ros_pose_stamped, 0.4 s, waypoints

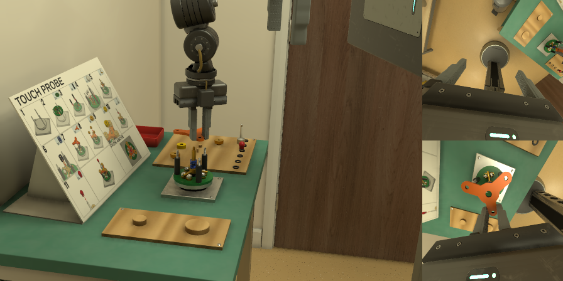R 421 -277 146, 0 0 -100, -98 -19 0, 19. L 365 127 453, 0 0 -100, 0 -100 0, 110. Camera 638 967 592, -18 -92 -34, -98 18 3
right_pose: {position: {x: 0.4212, y: -0.2766, z: 0.1462}, orientation: {x: -0.771, y: 0.637, z: -0.001, w: 0.002}}
right_gripper: {position: 0.0190}
left_pose: {position: {x: 0.3645, y: 0.1267, z: 0.4526}, orientation: {x: 1.000, y: 0.001, z: 0.000, w: 0.000}}
left_gripper: {position: 0.1100}

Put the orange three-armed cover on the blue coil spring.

right_pose: {position: {x: 0.4215, y: -0.2771, z: 0.1260}, orientation: {x: -0.770, y: 0.639, z: 0.001, w: -0.002}}
right_gripper: {position: 0.0092}
left_pose: {position: {x: 0.3653, y: 0.1277, z: 0.4523}, orientation: {x: 1.000, y: 0.001, z: 0.000, w: 0.000}}
